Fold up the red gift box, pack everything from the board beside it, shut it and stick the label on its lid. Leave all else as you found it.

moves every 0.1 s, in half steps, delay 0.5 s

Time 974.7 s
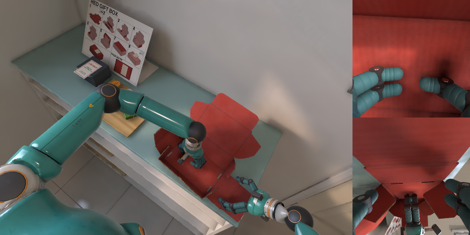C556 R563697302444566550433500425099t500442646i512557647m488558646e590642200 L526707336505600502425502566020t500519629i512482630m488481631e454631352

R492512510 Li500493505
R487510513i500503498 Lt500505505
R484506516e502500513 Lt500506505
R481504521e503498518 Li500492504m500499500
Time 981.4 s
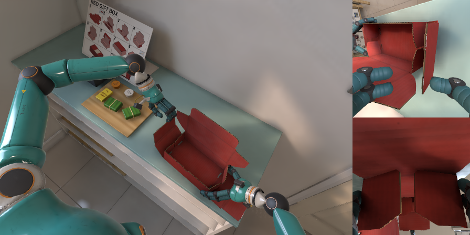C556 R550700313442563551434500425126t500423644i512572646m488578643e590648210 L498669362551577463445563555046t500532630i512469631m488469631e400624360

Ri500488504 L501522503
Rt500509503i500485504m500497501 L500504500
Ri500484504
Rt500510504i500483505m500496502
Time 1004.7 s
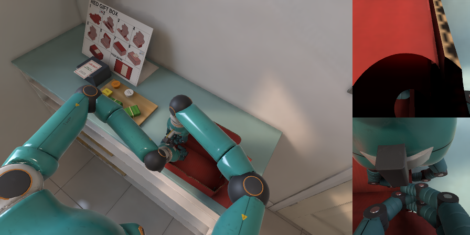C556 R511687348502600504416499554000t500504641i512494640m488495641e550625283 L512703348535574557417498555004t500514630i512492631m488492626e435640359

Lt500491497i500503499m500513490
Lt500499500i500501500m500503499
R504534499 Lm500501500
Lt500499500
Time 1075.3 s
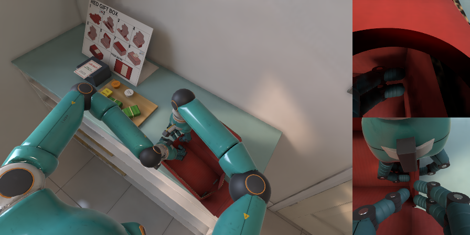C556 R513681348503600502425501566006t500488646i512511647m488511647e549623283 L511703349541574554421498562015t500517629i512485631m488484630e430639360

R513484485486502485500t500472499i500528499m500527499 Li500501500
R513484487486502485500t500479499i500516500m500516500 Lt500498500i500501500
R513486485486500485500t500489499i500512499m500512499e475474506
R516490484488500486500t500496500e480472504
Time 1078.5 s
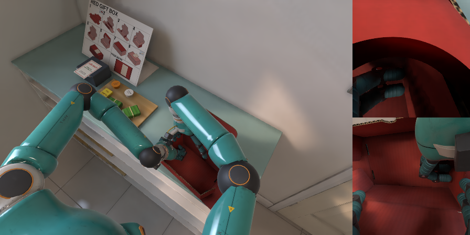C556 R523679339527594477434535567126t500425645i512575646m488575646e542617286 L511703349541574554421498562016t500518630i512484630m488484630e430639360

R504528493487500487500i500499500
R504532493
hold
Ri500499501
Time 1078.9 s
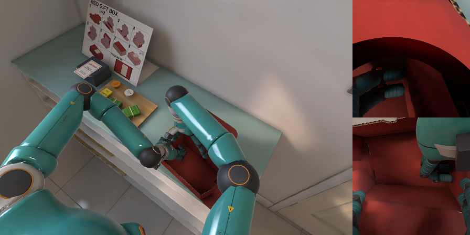C556 R523679338527593477435536567126t500425645i512576646m488575646e541617286 L511703349541574554421498562015t500517630i512484630m488484630e430639360

R504532493487498487500i500498501 Lt500498498
hold
hold
R505532491486500485500 Li500501500
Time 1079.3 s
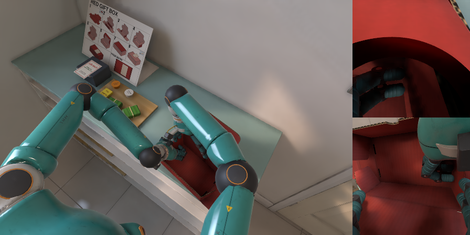C556 R523679338529593476435537566126t500425645i512575646m488574646e541617286 L511703349541574554421498562015t500517630i512484631m488484630e430639360

R506534489
R506536489484500484500
R506538489484498484500i500498502e465514516
R506540489484498484500
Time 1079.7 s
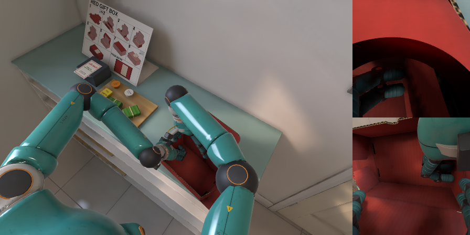C556 R523679338528593476435537566126t500425645i512575646m488574646e541617286 L511703349541574554421498562015t500517630i512484630m488484630e430639360

R506540489m500499501 Lt500498499
Ri500497502
Rm500499500
Ri500496501
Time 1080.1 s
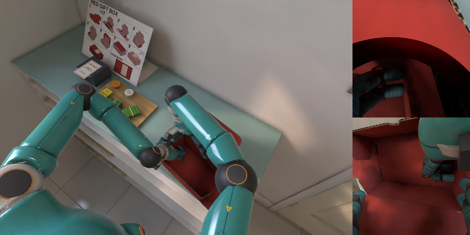C556 R523679338529592475436539566126t500425645i512575646m488574646e540617287 L511703349541574554421498562015t500517629i512484631m488484630e430639360

Ri500496501 Lt500499500m500505500
Lt500500501
Ri500496502 L501500504m500502500
Lt500494497i500505498m500503498
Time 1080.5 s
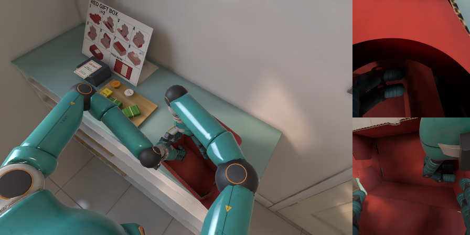C556 R524678338529592475436538566126t500425645i512575647m488574647e540616286 L511703349541574554421498562015t500516629i512484631m488484630e430640360

L502502507t500486491i500510494m500508494
Ri500495502m500500501 L502504507t500481487i500515492m500514491
Li500513493
Ri500495502 Lt500484490m500513493
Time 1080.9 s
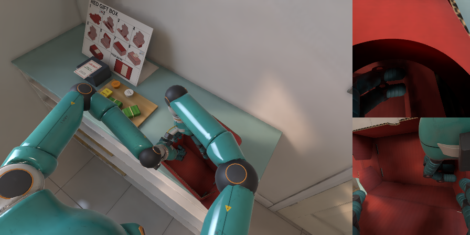C556 R523679338529592475436538566126t500425645i512575646m488574646e540616287 L511703349541574554421498562014t500517630i512485631m488487631e430639360

Li500511495m500514493
hold
L503502503t500484489
hold
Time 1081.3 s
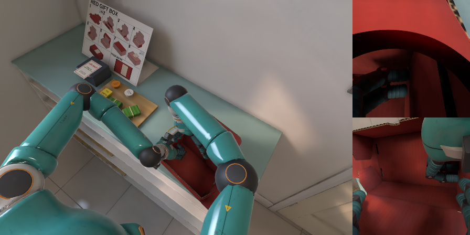C556 R523679338529592475436538566126t500425645i512574646m488574647e540616287 L511703350540574554421498562005t500512628i512490628m488489629e429639360

Ri500495503m500501499
R505538491 Lt500490494i500507497m500509496
R504530495487498489500m500502499 L504502501t500498499i500501499m500502499
R503522497490498492500 Lt500501500i500499500m500499500
R503512497492498493500m500501500 L504502499t500502500i500497500m500497500
R501500498494498494500i500497501m500499500 Lt500503500i500496500m500496500
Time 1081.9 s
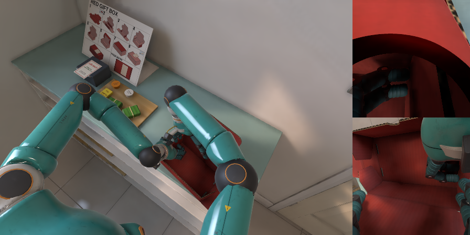C556 R523678338530592475436539566126t500425645i512574646m488573647e540616287 L511703349541574554421498562004t500512628i512491629m488489630e429639360

R498488499497498495500
R501480492502500501500i500499500
R511476468513500513500i500502499
R520476445522498522500i500504498e607468436 Li500499501
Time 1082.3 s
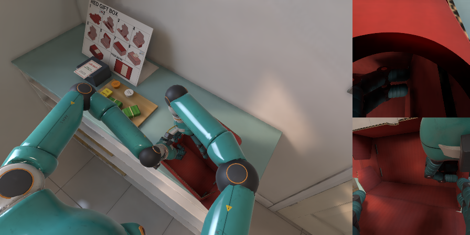C556 R523679338528593475435537566126t500425645i512573648m488575646e540616286 L511703349541574554421498562007t500514629i512490629m488489630e429639360

R529480432527494528500 Li500498501
R537490419528486530500 Lt500500501i500498502m500499501
R543500415528476530500
R544506422524464523500
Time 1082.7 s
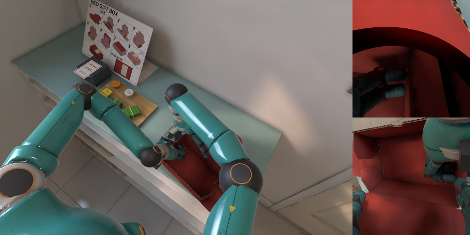C556 R523676337529593476435537566126t500425645i512570649m488574646e542614286 L512703349541574554421498562012t500516629i512487629m488486630e430639360

R545510433520454515500
R544510443518448508500e554508393 L500502500
R543510447517448506500e542508396
R540510450518448504500e533512399
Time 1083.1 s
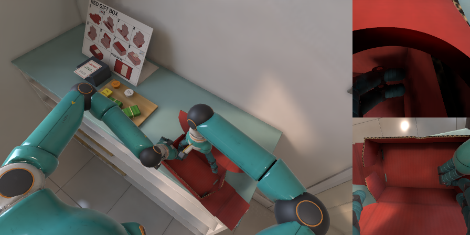C556 R530672322509600499425507565126t500425645i512574647m488574646e567609267 L512703349541574554421498562014t500516629i512485630m488485630e430639360

R538516454520448504500 L500504500
R538520462522450505500
R536526468524452504500
R533530475528452505500 Lt500500499
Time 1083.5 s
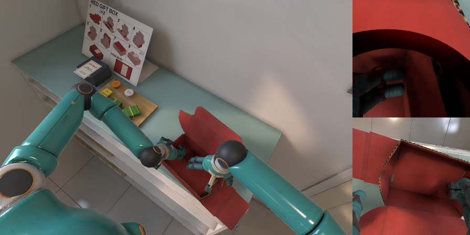C556 R539673308496599516407491535126t500425645i512574647m488574646e585612241 L512703349541574554421498562015t500517630i512484631m488485631e430639360

R529536482530454506500
R527544488534456507500
R526548492535458507500
R525548494537458508500 Li500501500
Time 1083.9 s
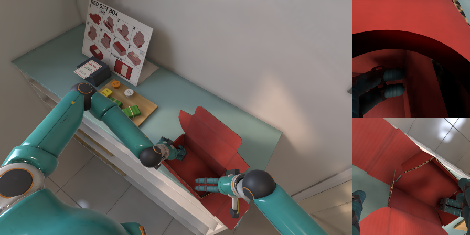C556 R547676299485595528401485496126t500425645i512574647m488574646e591615219 L512703349541574554421498562015t500517630i512484631m488484631e430639360

R522548497538458506500 Li500501499
R521550499538460506500
R516544501534466507500
R510524501518482504500
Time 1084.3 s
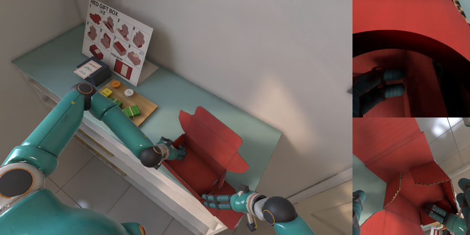C556 R553684295469585542409486460126t500425645i512574647m488574646e591619202 L512703349541574554421498562015t500517629i512484631m488484631e430639360

R502508501506494500500
R500500500
hold
Rt500499500i500501500m500501500
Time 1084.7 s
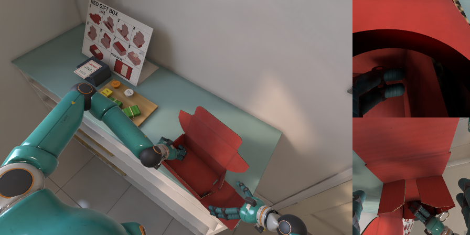C556 R557694295450570551426497433126t500425645i512574647m488574646e590627195 L512703349541574554421498562015t500517629i512485630m488485631e430639360

Rt500493496i500507497m500508497 Lt500499501
Rt500484490i500517491m500517491
Rt500478483i500524485m500524485
Rt500480484i500521485m500521485 Lt500499500
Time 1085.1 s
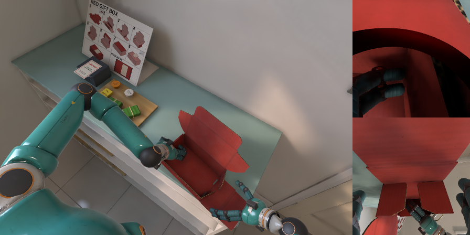C556 R558696295447567552430500429126t500425645i512574647m488574646e590632194 L512703349541574554421498562015t500517629i512485630m488484631e430639360

hold
Li500500501
Rt500498498
Rm500501499
R497504501501500503500t500507506i500492505m500492505 Lt500499499
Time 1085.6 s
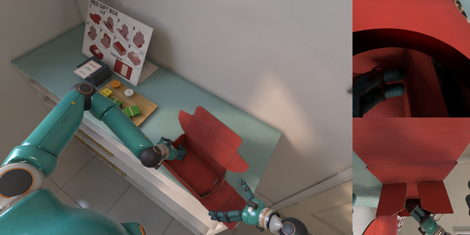C556 R558696295447567552430500429126t500414639i512585642m488585641e590632194 L512703349541574554421498562015t500517630i512485630m488484631e430639360

R492512504504500506500t500505504i500499501m500499501 Li500501500
R487518506506500506500t500509506i500493505m500493505
R487518508t500505505i500495503m500495503 Li500501499
R487514513t500503503i500496502m500496502
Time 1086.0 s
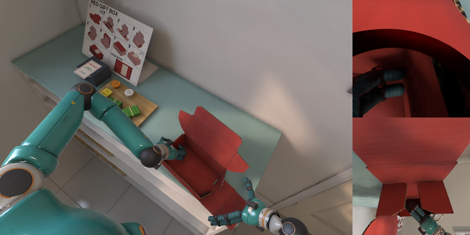C556 R558696295447567552430500429126t500398626i512601629m488601629e590632194 L512703349541574554421498562015t500517630i512484631m488484631e430639360

R484512516t500502503i500497501m500497501
R479512520t500503502i500497502m500497502
R475508524i500499500m500499500
R472504527t500513507i500492504m500492504
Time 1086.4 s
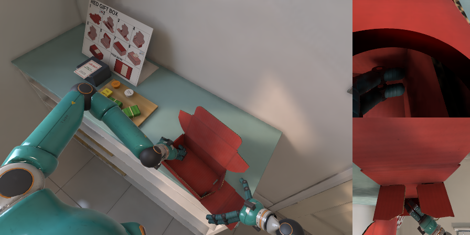C556 R556699296445563554430500429126t500406631i512596633m488596633e590634194 L512703349541574554421498562014t500516630i512485631m488484631e430639360

R472502529t500501501i500498502m500498502
R472500529i500499501m500499501
R475500525
R481500519
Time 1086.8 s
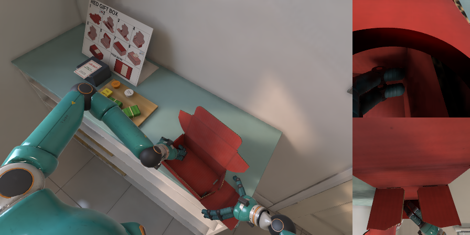C556 R552701300445563554430500429126t500409635i512592635m488591635e591638198 L512703349541574554421498562014t500516629i512485630m488484631e430639360

R491500510t500499499
hold
R500500500
hold
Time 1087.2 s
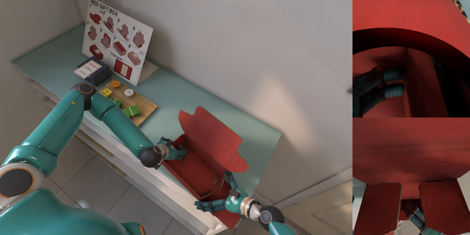C556 R546701306445563554430500429126t500411637i512589637m488589637e591640204 L512703349541574554421498562014t500516629i512485630m488484631e430639360

Rt500506505i500493505 Lt500500499
Rt500511508i500488508
R502498501t500512508i500488508
Rt500503501i500499500m500498501
R500496500t500502500i500500499m500494503 Lt500499500
R498496499t500504501i500496501m500491505
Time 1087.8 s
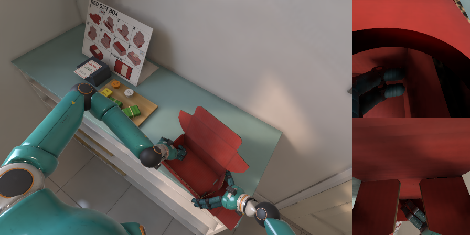C556 R544701308445563554430500429126t500410636i512589637m488589637e591641207 L512703349541574554421498562014t500517629i512485630m488484631e430639360

R498496499t500506503i500496502m500494504 Lt500498500
R499498502
R499498502t500505502 Li500500501
R499496502t500504502i500496502
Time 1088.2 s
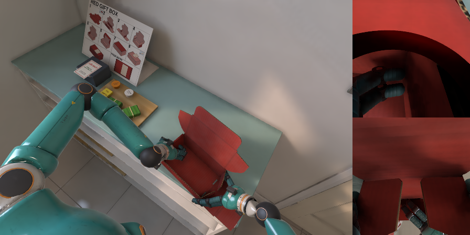C556 R544701308445563554430500429126t500419642i512581643m488589637e591641207 L512703349541574554421498562015t500517629i512485630m488485631e430639360

Rt500505502i500495502m500497502
Rt500505502i500494502m500496502 Li500501500
Rt500506503i500493503m500495503
Rt500507503i500492503m500495502 Lt500497499
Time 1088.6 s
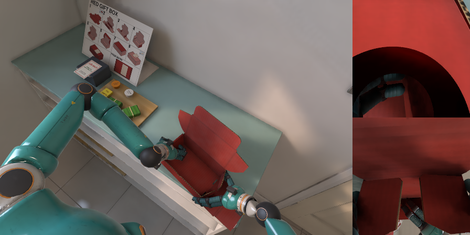C556 R544700308445563554430500429126t500422643i512579643m488584640e591640207 L512703349541574554421498562015t500517630i512485630m488485631e430639360

Rt500507503i500491504
Rt500508503i500490504m500495502
Rt500511504i500486505m500493504 Li500501499
Rt500512504i500485505 L500500500500502500500t500499500m500505500
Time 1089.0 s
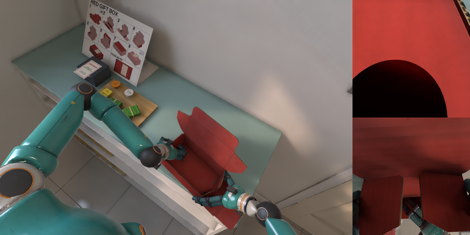C556 R544700308445563554430500429126t500424644i512578644m488583641e591640207 L512703349541574554421498562016t500517630i512484631m488485631e430639360

Rt500513504i500484505m500493503 L500500500500504500500
Rt500514504m500492503 L499500502500506500500m500505500
Rt500515505i500483506m500491504 L501500504500506500500t500495497i500503499m500502498
Rt500516505i500482506 L501500504500504500500t500488493i500509496m500507495
